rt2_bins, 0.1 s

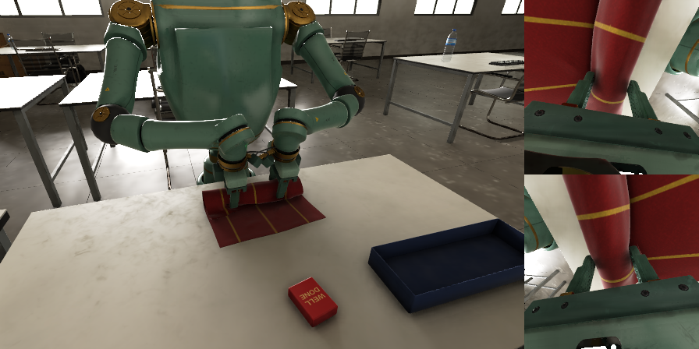R 381 -61 39, -34 0 -94, 94 0 -34, 55. L 382 68 42, -34 -1 -94, -94 0 34, 53. Base. Camera 1029 -187 461, -83 27 -48, 31 95 0

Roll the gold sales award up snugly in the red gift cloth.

0 129 127 128 127 141 128 136 129 128 128 127 141 128 143 128 128 128
